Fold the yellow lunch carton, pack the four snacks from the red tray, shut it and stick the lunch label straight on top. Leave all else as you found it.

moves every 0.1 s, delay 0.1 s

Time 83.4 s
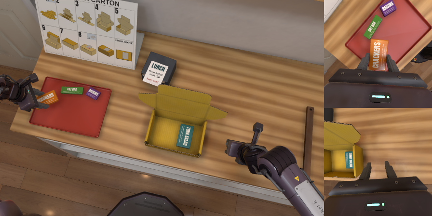C571 R571752302495592540598513483040e614672213 L391761347527595515548500412049e364664268

L552488487500485500500
L555494485500486500500
L555498484500486500500
L555499484500487499500
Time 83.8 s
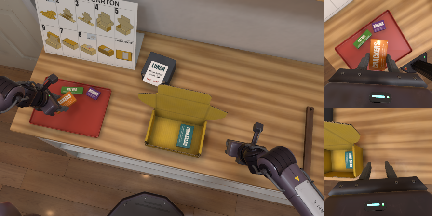C571 R571752302495592540598513483040e614672213 L415758342522595521567501426049e364665267

Re500500502 L554499483500487499500e512496520
L553499482500486500500
L554498482500486500500
L555499481500486499500
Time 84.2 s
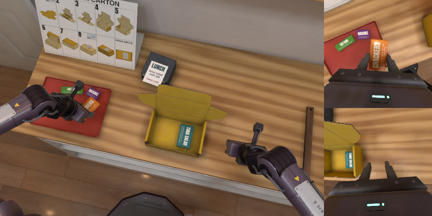C571 R571752302495592540598513483040e614672213 L439758334517595525581501441049e370663277

L555499482500486499500e534498538
L553499483500487500500
L554498485500488500500
L556499486500489500500
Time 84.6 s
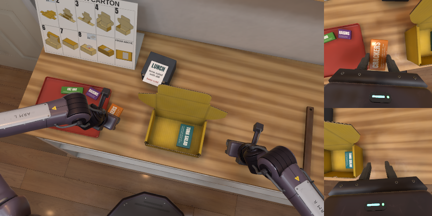C571 R571752302495592540598513483040e614672213 L464757327513595528591500458049e387663293

L556501488500491500500
L556502489500492500500e562504526
L555501488500493500500e563502520
L554501486501494500500
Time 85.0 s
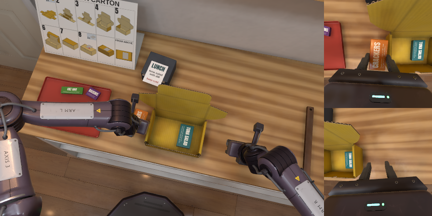C571 R572752302495592540598513483040e614671213 L489758323508595529595501470049e414665304

L554500487501494499500
L551500490500495499500
L531500493500497500500
L509499497
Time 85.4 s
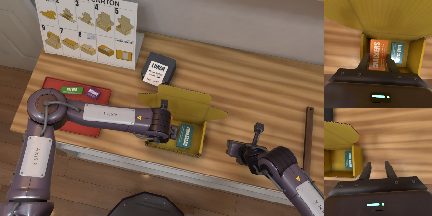C571 R572752302495592540598513483040e614671213 L510759318506595530597501477049e436668306

hold
R497498499500500500500
hold
hold
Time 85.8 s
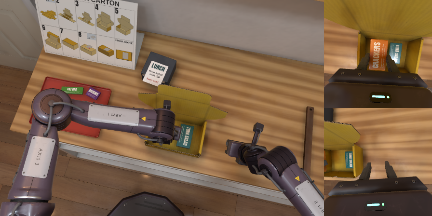C571 R571752302495592540598513483040e614671213 L509759318507595530597501477049e436668306

L499499500
hold
L497499500
hold
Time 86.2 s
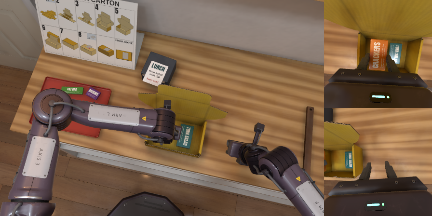C571 R572752302495592540598513483040e614671213 L510759319506595530597501477049e436668306

hold
hold
L500519500
L500538501
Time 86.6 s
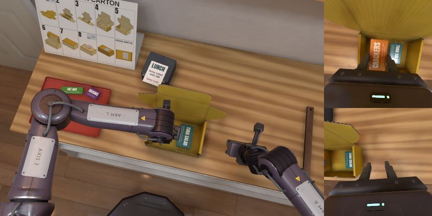C571 R571752302495592540598513483040e614671213 L509762319506595530597501477049e436669306

R499500500 L499545501
L499543502500500499500
L499532501
L499519499500500499514
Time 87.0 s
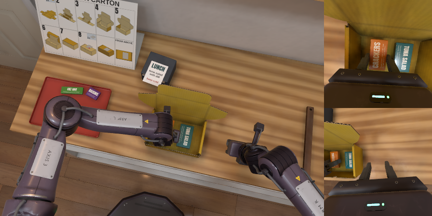C571 R572752302495592540598513483040e614671213 L510780320507595530597500477049e439679304

L499508498500500500512
hold
hold
hold
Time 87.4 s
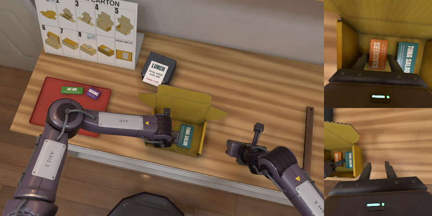C571 R572752302495592540598513483040e614671213 L510782320506595530597501477061e439681304

hold
hold
L499499499
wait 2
L500474499e500484503
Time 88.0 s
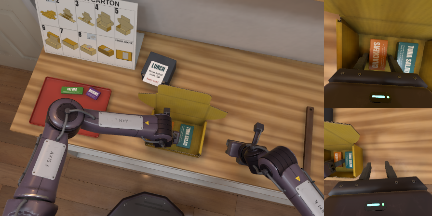C571 R572752302495592540598513483040e614671213 L510782320506595530597501477061e439681304

L499450500500500500503
L487445502500502500500
L472453503500505500493
L455468506500509500500
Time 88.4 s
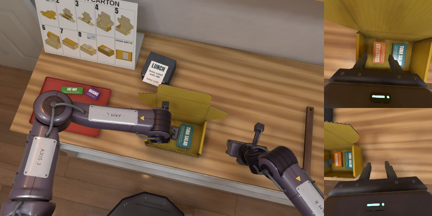C571 R572752302494592540598513483040e614672213 L505761321508595530596500474064e430668306

L442485507500511500486
L437494508500511500500
L438497509500512500489e436492481
L442499512500514500500e440492474
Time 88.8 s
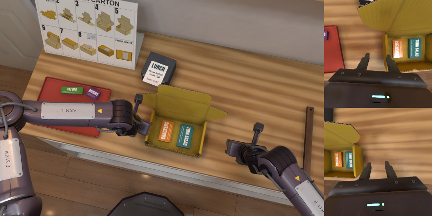C571 R571752302495592540598513483040e614672213 L478757325513595528590500457047e401663300

L445499516500517500500
L446499520500520500500
L447500524500523500500
L449501528500525500500
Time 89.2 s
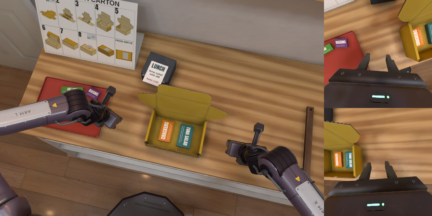C571 R571752302495592540598513483040e614672213 L455757334521595523574500432047e379662286

L451501529500525501500
L452500528500525501500
L452500527500525500500e500495499
L450500527500525500500e504493505
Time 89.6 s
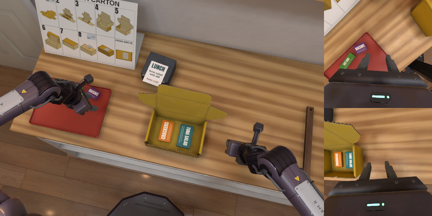C571 R571752302495592540598513483040e614672213 L436758345527595514547500412047e374662281

L448500526500525500500
L448503525500524500500
L449506525501523501500
L453510525501517501500
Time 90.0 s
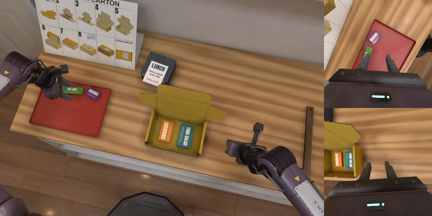C571 R571752302495592540598513483040e614672213 L410759358531595502508500400047e380661287

L457513524500512500500
L469510517500508500500
L487503507501503501500
hold
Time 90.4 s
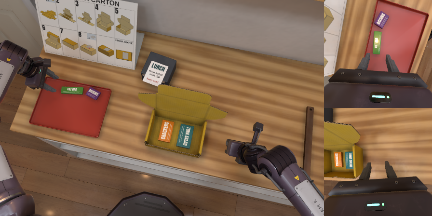C571 R571752303495592539598513483040e614672213 L397764366531595498495500400047e391666296

hold
hold
L501499499
hold
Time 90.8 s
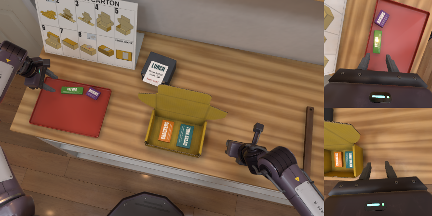C571 R571752302495592540598513483040e614672213 L396763366531595499495500400047e391666295

L502499498
hold
hold
L500499498
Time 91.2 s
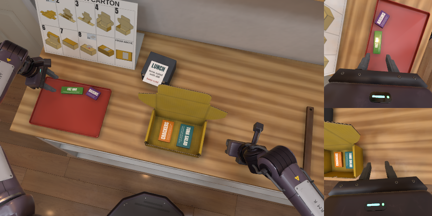C571 R571752302495592540598513483040e614672213 L397763366530595499495500400047e391665295

hold
L503503499500500500503
L513514499
L522525499
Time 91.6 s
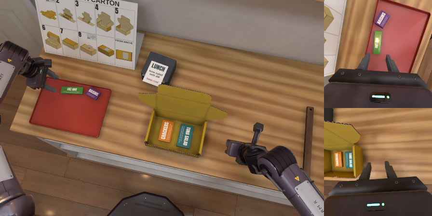C571 R571752302495592540598513483040e614672213 L399766366530595499495500400050e392667296

L522530498500500500495
L517529498
L509525499
L503518500501500500505
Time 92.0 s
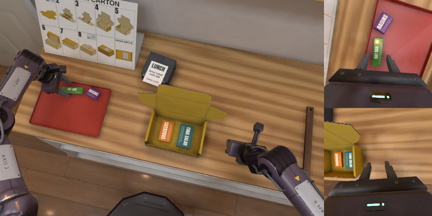C571 R571752302495592540598513483040e614672213 L407779366530595498495500400045e397675298

L501508499
L500501498
hold
L500499498500500500483
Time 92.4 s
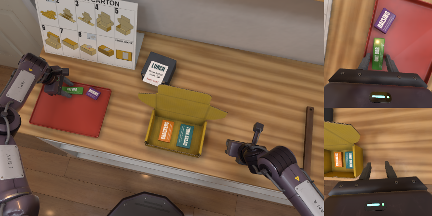C571 R571752302495592540598513483040e614672213 L407782367530595499495500400045e398677298

hold
hold
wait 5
L499499498
L499499497
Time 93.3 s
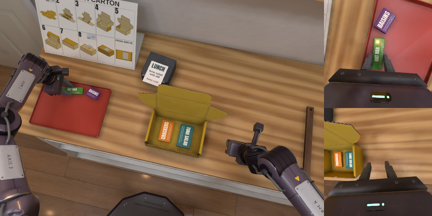C571 R571752302495592540598513483040e614672213 L407782367530595499495500400031e398677298

hold
hold
L500496498500499500500
L500483499500498500500
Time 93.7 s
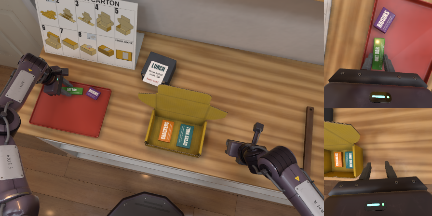C571 R571752302495592540598513483040e614672213 L406782366530595499496500400031e397677298

L500466500500497500500
L500452496500491500500
L505447490500484500500
L522462480499479499500
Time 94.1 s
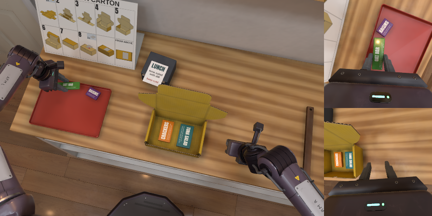C571 R571752302495592540598513483040e614672213 L407763365530595504510501401031e385664292

L541480471499476499500
L549492468500476500500
L551496466500477500500
L551497466500477500500
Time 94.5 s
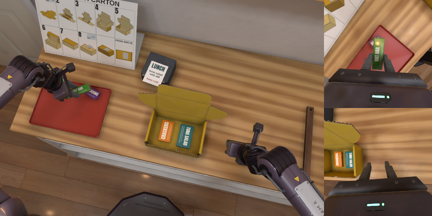C571 R571752302495592540598513483040e614672213 L427758352527595514545500411031e374663281

L550497467500476499500
L550500467500476499500
L551502467500477499500e516502518
L552501467500478500500e526500526
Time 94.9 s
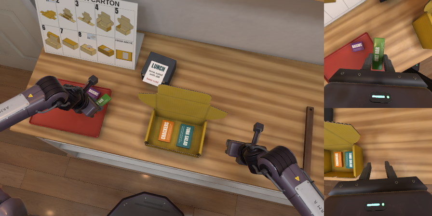C571 R571752302495592540598513483040e614672213 L446758340522595522571500429031e374665281

L553498469500478500500
L554498472500480500500
L556499476500484500500
L558501480500488500500e562502532
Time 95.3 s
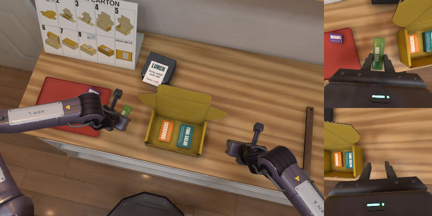C571 R571752302495592540598513483040e614672213 L474757326513595528590501456031e395667297

L558502484500491500500e567498526
L558500486500492499500
L557499485500493499500
L557499487500494500500
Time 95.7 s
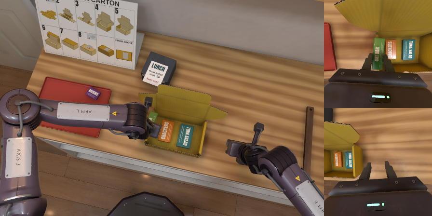C571 R572752302495592540598513483040e614672213 L497758321510595529594500467031e417667305

L558500490500495500500
L559501490500494500500e566500492
L554501490500494499500e560498487
L533499494
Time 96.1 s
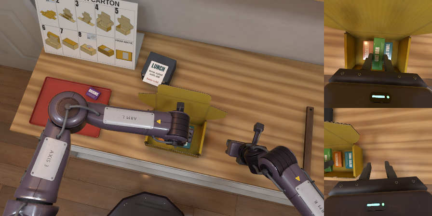C571 R572752302495592540598513483040e614672213 L526759316506595530597501477031e452668303

L509499497
hold
hold
hold
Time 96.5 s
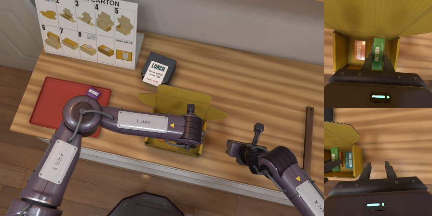C571 R571752302495592540598513483040e614672213 L528759315507595530597500477031e454669302

hold
L500500499
L499500500
hold
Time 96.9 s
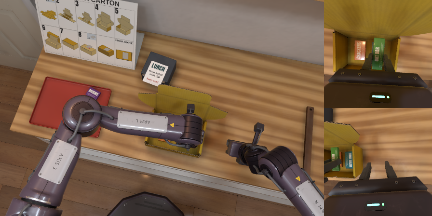C571 R572752302495592540598513483040e614672213 L529759315507595530597500477031e455669302

hold
hold
hold
L500516497
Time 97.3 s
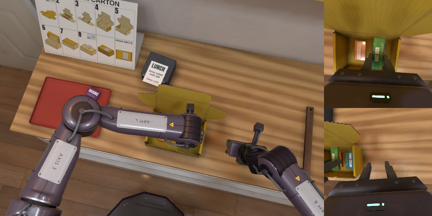C571 R571752302495592540598513483040e614672213 L529759316507595530597500477031e454669302

L500532496
L499535497
L498530498
L498522498
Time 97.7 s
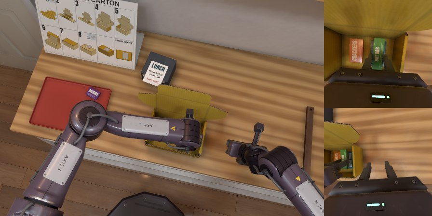C571 R572752302495592540598513483040e614672213 L529772315507595530597500477031e456675301

L498514498501500500515
L499506499501500500514
hold
L499500499
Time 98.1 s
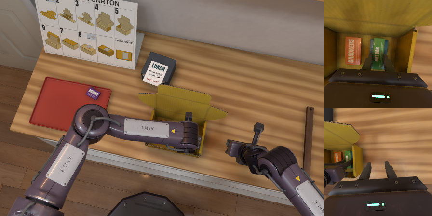C571 R571752302495592540598513483040e614672213 L529777314507595530597500477031e457679300

hold
hold
hold
hold
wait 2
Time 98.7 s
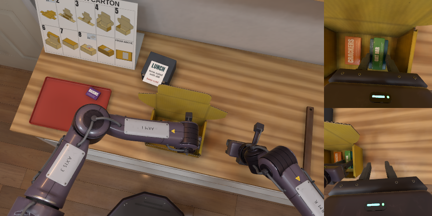C571 R572752302495592540598513483040e614672213 L529778314507595530597500477045e457679300

L497499500
hold
hold
hold
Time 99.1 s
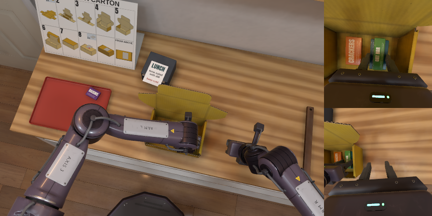C571 R572752302495592540598513483040e614672213 L528777315507595530597500477045e457679300

L496473499
L491450501500500500506
L477453505500501500500
L461467508500502500513
